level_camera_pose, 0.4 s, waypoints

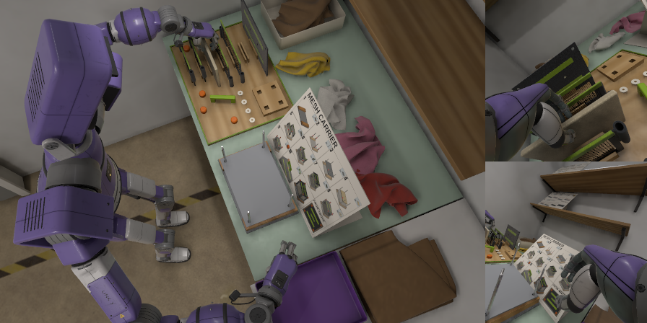R 50 1179 157, 10 84 54, 55 -50 67, 34, tips 15 23 124, 24 71 125, 6 71 125, -10 40 66. L -201 1282 948, 1 100 0, -93 0 -36, 21, tips 15 -30 123, 23 -66 125, 6 -67 125, -10 -40 65. Base. Camera 1414, -5 94 35, 100 5 0
R513795289510584554555450567034t500500500i500500500m500500500r500500500 L450820487501600500407500464021t500500500i500500500m500500500r500500500 B500500500

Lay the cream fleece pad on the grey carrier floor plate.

Rt500499500 L450822487500600500407500464012t500497501i500508500m500507501r500500502
